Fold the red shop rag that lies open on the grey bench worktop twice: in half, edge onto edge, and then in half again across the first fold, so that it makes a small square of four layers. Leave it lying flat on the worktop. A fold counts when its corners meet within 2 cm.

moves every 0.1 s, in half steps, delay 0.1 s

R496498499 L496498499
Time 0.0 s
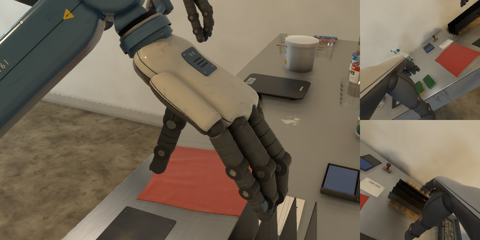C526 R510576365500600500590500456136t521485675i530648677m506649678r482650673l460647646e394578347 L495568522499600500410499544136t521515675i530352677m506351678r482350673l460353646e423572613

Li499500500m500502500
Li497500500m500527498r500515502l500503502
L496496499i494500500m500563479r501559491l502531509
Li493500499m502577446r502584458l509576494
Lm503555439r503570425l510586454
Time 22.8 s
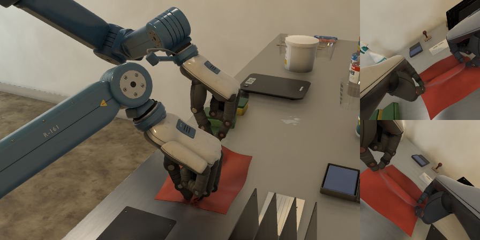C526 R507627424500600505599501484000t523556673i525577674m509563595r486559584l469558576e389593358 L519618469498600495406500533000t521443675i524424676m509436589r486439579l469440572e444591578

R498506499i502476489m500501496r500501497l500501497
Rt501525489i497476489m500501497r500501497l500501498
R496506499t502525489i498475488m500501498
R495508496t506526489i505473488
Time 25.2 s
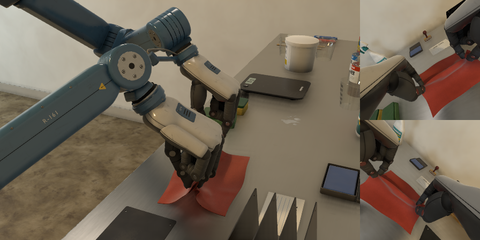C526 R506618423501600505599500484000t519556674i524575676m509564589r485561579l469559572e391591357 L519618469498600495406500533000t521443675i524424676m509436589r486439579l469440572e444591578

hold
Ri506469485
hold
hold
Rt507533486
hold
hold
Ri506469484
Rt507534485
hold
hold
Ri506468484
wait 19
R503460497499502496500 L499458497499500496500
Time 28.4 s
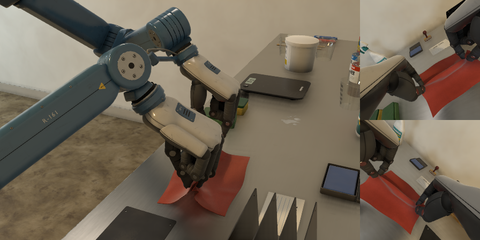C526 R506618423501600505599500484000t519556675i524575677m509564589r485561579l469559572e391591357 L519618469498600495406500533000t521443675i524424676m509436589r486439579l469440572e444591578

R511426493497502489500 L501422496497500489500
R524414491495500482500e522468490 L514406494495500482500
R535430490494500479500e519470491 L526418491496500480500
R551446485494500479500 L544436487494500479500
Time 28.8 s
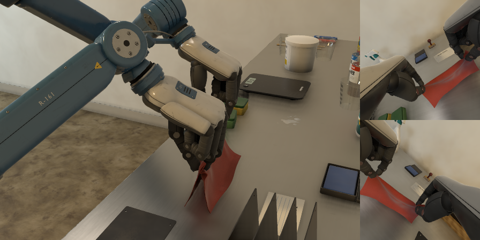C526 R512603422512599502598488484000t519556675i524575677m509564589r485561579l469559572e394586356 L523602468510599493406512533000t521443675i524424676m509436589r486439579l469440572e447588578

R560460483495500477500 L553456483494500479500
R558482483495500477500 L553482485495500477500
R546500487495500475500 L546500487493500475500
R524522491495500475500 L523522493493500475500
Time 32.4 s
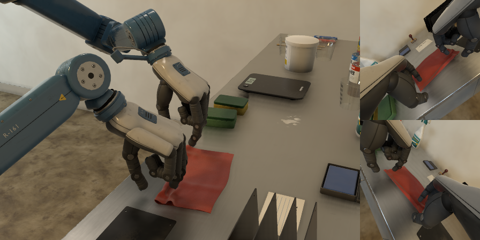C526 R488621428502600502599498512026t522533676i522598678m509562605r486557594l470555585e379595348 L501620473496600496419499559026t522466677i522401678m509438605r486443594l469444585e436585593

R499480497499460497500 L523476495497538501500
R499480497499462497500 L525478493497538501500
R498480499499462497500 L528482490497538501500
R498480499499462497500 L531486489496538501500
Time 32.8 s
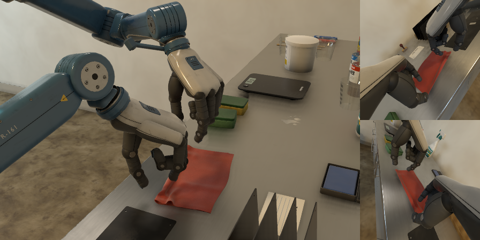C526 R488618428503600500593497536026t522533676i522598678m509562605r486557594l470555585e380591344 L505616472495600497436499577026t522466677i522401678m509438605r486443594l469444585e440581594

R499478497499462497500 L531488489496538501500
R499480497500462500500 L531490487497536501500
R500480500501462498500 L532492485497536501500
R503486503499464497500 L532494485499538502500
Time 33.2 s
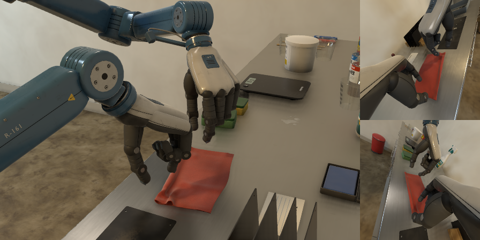C526 R489614428504600499577497564026t522533676i522598678m509562605r486557594l470555585e383583339 L513614469492600498463499593026t522466677i522401678m509438605r486443594l469444585e448578587

R506490508499462497500 L528496486500538500500
R505498512498462499500 L528496486498536499500
R504502514498462499500 L526500483497536501500
R502504513497462497500 L523502480499538502500
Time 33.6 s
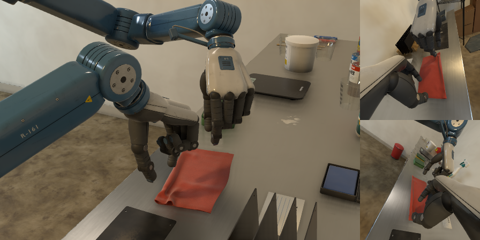C526 R490614430506600498556498583026t522533676i522598678m509562605r486557594l470555585e387579340 L520614466491600499490501600026t522466677i522401678m509438605r486443594l469444585e455579576

R501504511497462497500 L521502479500538500500
R501504511498464499500 L515504478500536500500
R499504510498464499500 L511506478502536501500
R499506510499462497500 L505508478502536501500
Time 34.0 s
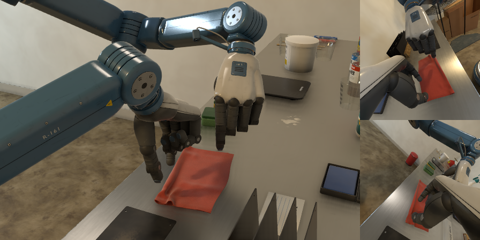C526 R491615433509600497531500595026t522533676i522598678m509562605r486557594l470555585e392577344 L524616462490599501518501598026t522466677i522401678m509438605r486443594l469444585e462578564

R500504508497466497500 L500506479500534500500
R499500504498480499500 L498502487500522500500
R497496501
hold
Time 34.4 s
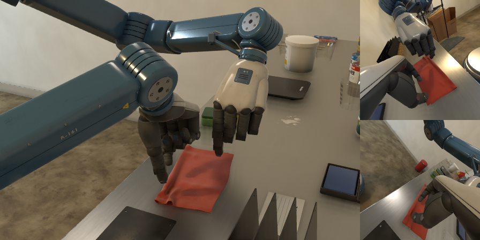C526 R491616434510599498515501599026t522533676i522598678m509562605r486557594l470555585e395576346 L524617459490599502535501594026t522466677i522401678m509438605r486443594l469444585e465577556

R497496501500500500500
R498498499
hold
hold
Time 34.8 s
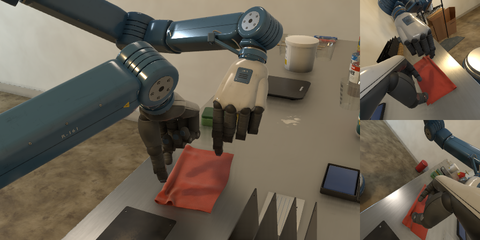C526 R491616434510599497515501599026t522533676i522598678m509562605r486557594l470555585e395576346 L524617460490599502534501594026t522466677i522401678m509438605r486443594l469444585e465577556

hold
R509504532501502498500 L484502470500502500500
R524510564501506498500 L471508440
R528516576501506498500 L467516427501502503500
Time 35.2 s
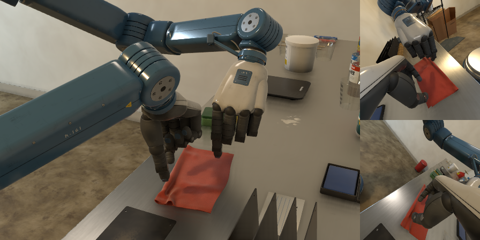C526 R494617440510599498517500599026t522533676i522598678m509562605r486557594l470555585e398576351 L522618454489599502535501594026t522466677i522401678m509438605r486443594l469444585e466579553

R524516564499506496500 L474520437
R513518546 L480518456
R506516527501502496500 L486514477
R501508511 L490506491
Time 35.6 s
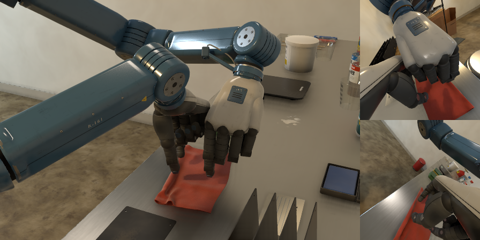C526 R498621450511599497520501598026t522533676i522598678m509562605r486557594l470555585e402578359 L518623444488599504536501593026t522466677i522401678m509438605r486443594l469444585e466581546

R497500503501502498500
L496498499
hold
hold
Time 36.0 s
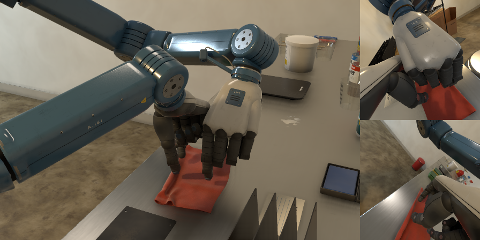C526 R498622451512599497520500598026t522533676i522598678m509562605r486557594l470555585e401578359 L517623444488599503535501593026t522466677i522401678m509438605r486443594l469444585e465582546

hold
R496504499 L496504499
R494516498 L492514498500502500500
R494520498500498500500 L490518497
R496514499 L492514498
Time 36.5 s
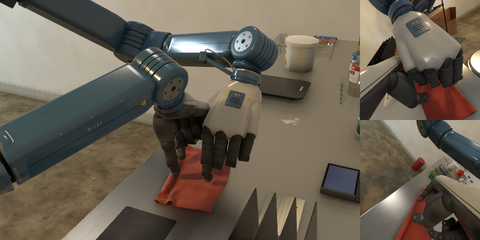C526 R498623451512599497520500598026t522533676i522598678m509562605r486557594l470555585e401579359 L517625444488599503536501593026t522466677i522401678m509438605r486443594l469444585e465583546

R496506499 L496508499498500499500
R496504499 L496506501
R498504499 L496508501
R498506499i500501500 Lt499500500
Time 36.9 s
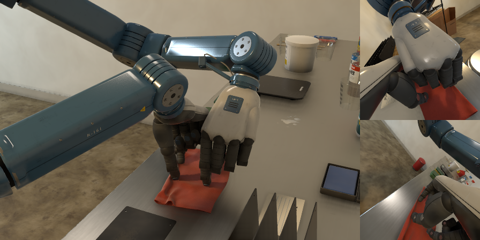C526 R498626451512599497520500598026t522533676i522598678m509562605r486557594l470555585e400580359 L517627443488599502536502593026t522466677i522401678m509438605r486443594l469444585e464584546

R499506497
Ri499502500 L496506499499500502500
Ri499502500
R499504497 Li499500500
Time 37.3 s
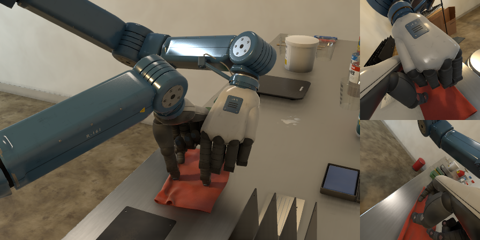C526 R498626451512599498519500598026t521533676i521598678m509562605r486557594l470555585e400580359 L517627443488599503536501593026t521467676i522401678m509438605r486443594l469444585e465583546

Rt500501500i500502500
hold
Ri500503501
Lt500499500
Rt500504500i500497500m500500498r500501499l500500499
Rt500508499i500493499m500499495r500500496l501500496 L496506501500500500500i500501499
Rt500507499i500494499r500500496l501501496 L496506499
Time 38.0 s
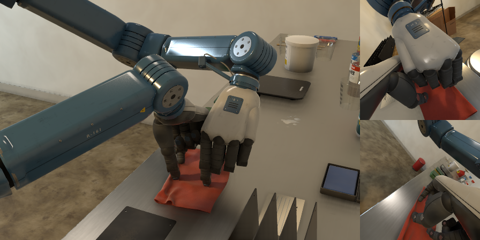C526 R498626451512599498519500598023t522536676i522598678m509562604r486557593l470555584e400580359 L517627443488599503536501593026t521466676i521401678m509438605r486443594l469444585e465583546

Rt500504499m500500495r500500496l501501496 L496504499502500501500t500499501
Ri500499500m500500495r500500496l501501496 Li500499500
Rt500499500r500501496l500501497 Lt500496500i500503500m500500499r500499499l501500499
Rt500498501i500501501m499500499r500502498l500501499 L496504499498500499500t501492498i501507499m500501495r500500496l501499496
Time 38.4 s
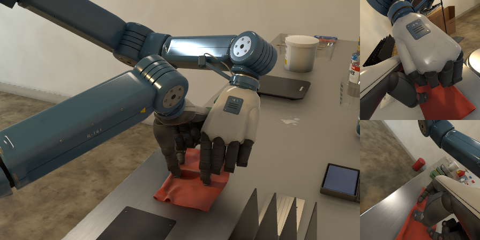C526 R498626451512599498519500598016t522541675i522594677m510562597r486557587l470557578e400580359 L517627443489599505536499593024t521465677i522402677m509438605r486443594l470444585e465583545

Rm499500502r500501501l500500501 Lt500494498i500506499r500500496
Rm500500503r500500502l500499502 Lt500497499i500502500m500500495r500500496l501500496
Rm500500503r500500503l500499503 Lt499501501i499498501m500500495r500500496l500500497
Rm500500503 Lt500502501m500499497r500499497l500499497
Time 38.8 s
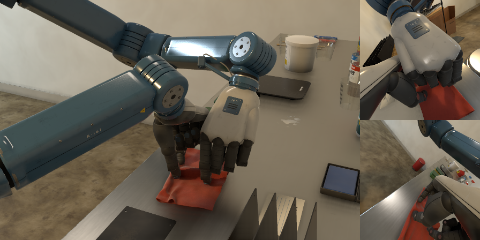C526 R498626451512599498520500598018t521539676i522595678m509561599r486558588l469556579e400580359 L516627443489599505536500593016t522460675i522407677m509439599r486443589l470444580e465583546

Rr500500502l501500502 Lm500499499l500500499
Rm500501502 Lt500501500m500499502r500499501l500500501
Rm500501502r500499502l501500501 Lm500500503r500499502l500501502
Rt500505499i500495499r500500501 L497504501t500496499i500504499m500500503
Rt501513497i501487497m500500498r500500498l500500498 L497506501503500499500t500488497i501512497m500500499r499500500l501500500
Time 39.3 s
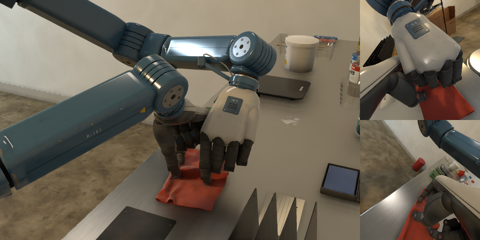C526 R498626451512599498520500598018t521539676i522595678m509562602r486558591l470556582e400580359 L516627443489599504536500593017t522460676i522406677m509438599r486442588l469443579e465583546

Rt502524493i503476493m500500496r500500496l500500496 Lt501477494i503523493m500499497r499499497l501499498
R497504497t503532488i505467487m500500495 L496504499t503469489i505530489m500500496r500499496l501499497
R497502497t503526490i505475490m500500496r499500496l501501497 L496502499t503475491i504523491m500500496r500499496l501499497
R496502499m500500496r499501496l501501497 L496502499t502479492i503520492m500500496r500499496l500499497
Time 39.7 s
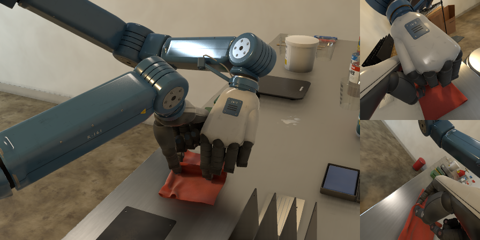C526 R498627451512599498520500598000t523556672i524578673m509562597r486557587l470556578e400581359 L517628443489599505536499593000t523444672i524422673m509438596r486441585l470443578e465583546

Rt503523491i504478491m500500496r500501496l501501497 L496504499t502478492i503521492m500500496r500499496l500499497
R498504499t502524491i502477490m500500496r500501496l500501497 Lt502477491i504523491m500499496r500499496l500499497
Rt502525490i502476489m500501496l500501497 L498506499t503475491i505524490r499499497l500499497
R498506499t503526490i504475489m500501497r499501497 Lt503474490i505526489m500499497r499498498
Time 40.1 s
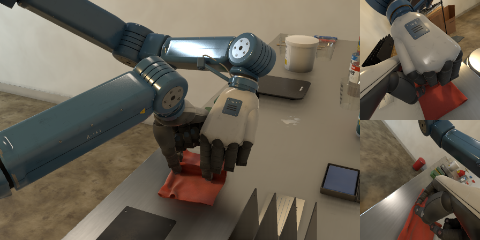C526 R498627451512599497520500598000t523557673i524578674m509562593r486558583l470558575e400580359 L516628443489599505536499593000t522444673i523422674m509437592r486440581l469441574e465583546

Rt503526489i504474488m500501497r499502498l500501498 L496508501t502473489
Ri502473488m500501498l500501499 Lt502474489m500499499
Rt503527489r500502499 Li503528487
Ri505473488r500502499
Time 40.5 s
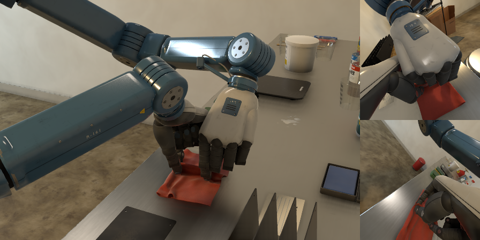C526 R498626451512599497520500598000t522557673i523578675m509563589r485560580l469559572e400580360 L516628443489599505536499593000t516442672i523423675m510436589r485439580l469441572e465583546

R496508499t503528488i504472487 Lt508473489
Rt503529488i503472487 Lt508473489
hold
Lt508472489
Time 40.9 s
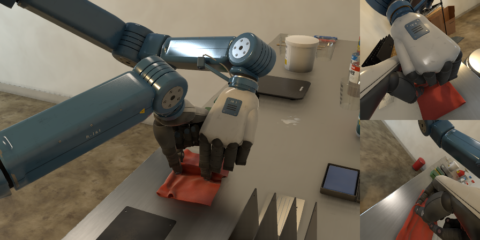C526 R498626451512599498520500598000t522557674i524577675m509564589r486561580l469559572e400580360 L516628443489599505536499593000t517442673i524423675m510436589r485439580l469441572e465583545

R496500499i505471487 L502502501500500500500
R496488501497502501500t504530487 L504488499498500499500
R496474501 L505476497t508472488i505530486
R493464502498500499500t503531487i504470486 L503464499498500499500
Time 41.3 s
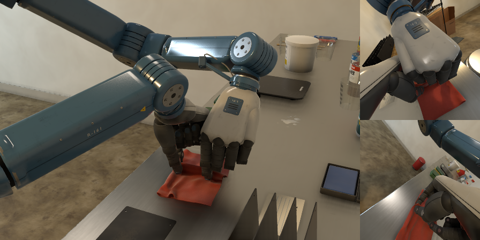C526 R499624450512599496521501598000t522556674i525577676m509564589r486561580l469559572e401579359 L517626443488599505536500593000t517441673i524422676m510436589r485439580l469441572e465583545

R491462503 L498460499499500502500
R491464503t504532486 L498462499t509471488i506531486
R493472502501500498500i505469485 L501472498
Rt504533486 L503484499i506531485
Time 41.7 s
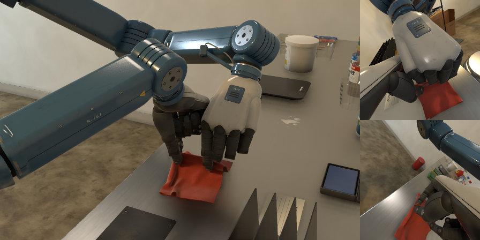C526 R498618450513599496521501598000t522556675i524577676m509564589r486561580l469559572e402577358 L516620443487599504536501593000t516442674i523423676m510436589r485439580l469441572e466581545

Lt509469487i506531485
hold
R495496503
Rt505533485i507468484 Li506532484
hold
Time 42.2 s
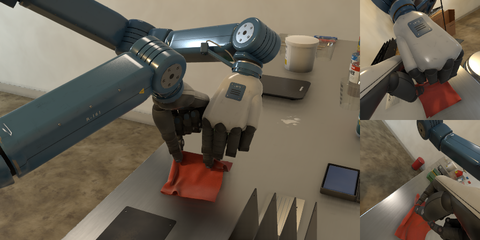C526 R498618450513599496521501598000t521557675i523577677m509564589r486561580l469559572e402577358 L517619443487599504536501593000t517442674i524423677m510436589r485439580l469441572e466581545

hold
hold
L501496498
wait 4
R495502503 L498502499498498499500
R495516503502498501500 L496516499496498501500
R495526503 L496526501494498500500
R495530503 L497532501496498501500
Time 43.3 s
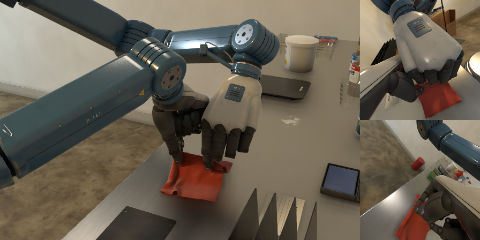C526 R498620451513599496520501598000t521557675i523577677m509564589r486561580l469559572e401578359 L516622443486599502536503593000t516442674i523423677m510436589r485439580l469441572e465583546

R496526501502500501500 L498528499
R496522501 L499524497t509471488i506530486r500500499
R496518499 L496520499t509470488
R497514501 L496516499t509469487i506532485
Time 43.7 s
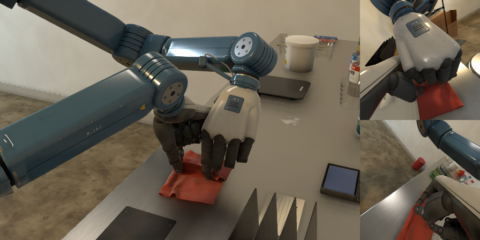C526 R498626451512599497520500598000t521557675i523577677m509564589r486561580l469559572e400581360 L516627443486599501535504594000t516442674i523423677m510436589r486439579l469441572e464585546

R497512501 L496516501i506532484
L498514499t509468486
R496508499 L498510499i506533484
Li505533484
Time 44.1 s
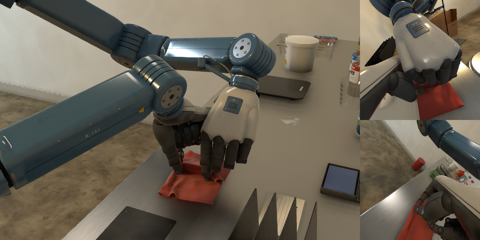C526 R498626451513599498520500598000t521557675i523577677m509564589r486561580l469559572e400581360 L516627443487599501535504594000t517442674i525423677m510436589r486439579l469441572e464585546

R496506499 L498508499
hold
L498506499
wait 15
L498506499503500499500
R496504501 L498506499509502497500
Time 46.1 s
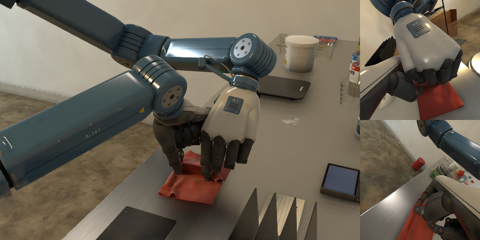C526 R498626451513599498520500598000t521557675i523577677m509564589r486561580l469559572e400581360 L516627443486599501535504594000t517442674i524423677m510436589r486439579l469441572e464585546

Rt504527489i505473488m500500502r500500501l500500501 L496506499509502497500t508474489i504527487m500501502r500500501l501500501
Rt502506496i502494496m500497505r500500504l500500504 Lt506495497i501506496m499499505r500501502l502503504
Rt501483501i499516501m499499513r500499508l501497509 L498506499t504518502i497484501m499502508r500503508l502504508
Rt500476502i497523502m499499513r500497507l501497510 Lt504525502i497477501m500502512r500503512l501503511
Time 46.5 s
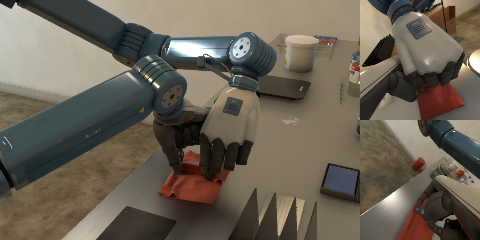C526 R498626451513599498520500598000t521556675i524577677m510563591r486561581l468559574e400581360 L516627443488599505536499593000t517442674i525423677m509436591r486439580l469442573e465584545

R496502499t500474503i497526503r500498505 Lt503528503i496474502m500502510r500502510
Rt500479501i497521501m500499504r500500503l501499504 Lt502523502i497479501m500500507r500501506
Rt500487500i498515500m500500502r500500503 Lt501516501i497486501
Rr500500503 Li498491501m500500502l500500501
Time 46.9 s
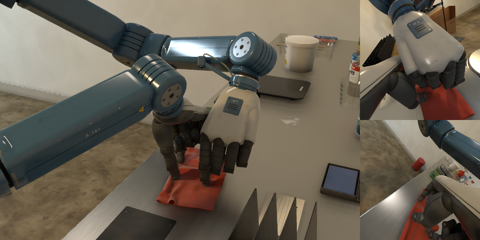C526 R498626451513599498520500598029t521531677i521601678m509562604r486559589l469556584e400581360 L516627443488599505536499593028t522468676i522399677m509438604r486443593l470445584e465583545

Rt500502500i500505500r500498504 L496508501t499497500i500496500
Rt501515499i501492500m500500498r500499501l500500498 Lt500482499i502509499m500500498r500499498l500500498
Rt502528495i503479496m500500495r500500496l501500496 Lt501469495i503523496m500501495r500500496l501500496
Rt504539490i505466492r500500496 Lt502459489i504536491r500500496l501499496
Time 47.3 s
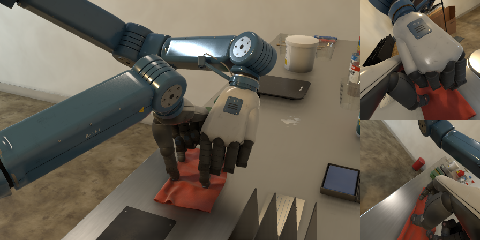C526 R498626451513599497520500598025t521536676i521602677m509562604r486557593l470555584e400581360 L516627443488599505536499593025t523465676i522399677m509438604r486443592l469445583e465583545

Rt503528491m500500495r500500496l501501496 Li503526492m500500495r500500496l501499496
Rt501510498i501491498m500500496r500500496l501501496 Lt500489498i501509498m500500495r500500496l501499496
R496498499t500501501i499500501m500500496 Lt499499501i500500501r500499496
Rt499496502i498504502m500500496r500501496l500501497 Lt499504502i499496502m500500496r500499496l500499497
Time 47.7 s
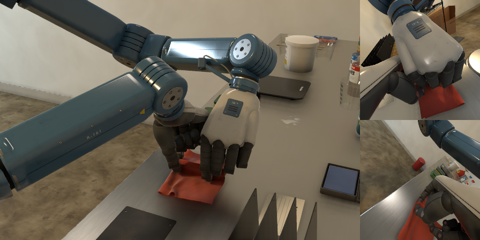C526 R498627451512599497520500598000t523558671i525580673m509562598r486558587l470556579e400581360 L516628443488599506536499593000t524441671i524419673m509439598r486443587l470444579e465584545

Rt499495503i498505503m500500496r500501496l500501497 Lt499505502i499496502m500500496r500499496l500499497
Rt499494503i498506503m500500496l500501497 Lt499507503i499494503m500500496r500499496l500499497
Rt499495503i498507503m500501497r499501497 Lt499507503i499493503m500499497l500499497
Rm500501499r499502499l500501500 Lm500498499r499498499l500499500
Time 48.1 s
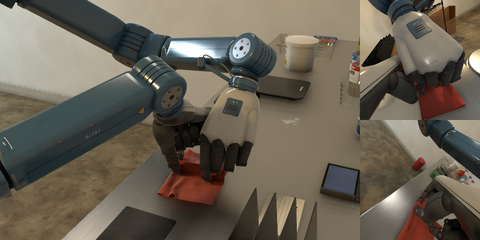C526 R498626451513599498520500598000t522554674i523584676m509562592r486558582l470558575e400581360 L516628443488599505536499593000t523445674i523416676m509439592r486442582l470442574e465584545

Ri499504501m500501502r499501501l500500502 Lt499504502m500499502r499499502l500500502
Rm500500504r500500503l501499503 Lt499504502m500500504r499500504l501501504
Ri500503501m500499505r500499504l501499504 Li498496501m500501505r500501504l501502504
Rt500497501m500499505r500499504 Li499496501m499500505r500501504l501501504
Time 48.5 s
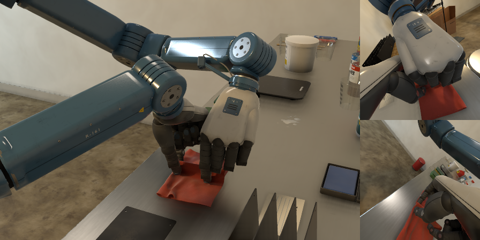C526 R498626451513599498520500598001t522553675i522586676m509563593r486559583l469558576e400581360 L516627443488599505536499593000t522447675i523413677m510438594r486441584l469442576e465584545

Rm500500505r500499504l501499503 Lm499500505r500501504l501501503
Ri499503501m500500504r500499503l501499503 Lt499504501
R498502499t500497501r500499503 Lm500500503r500500502l500501502
R498496499t500494501i499505501m499500503r500500503l500500502 Lm500500503r500500502
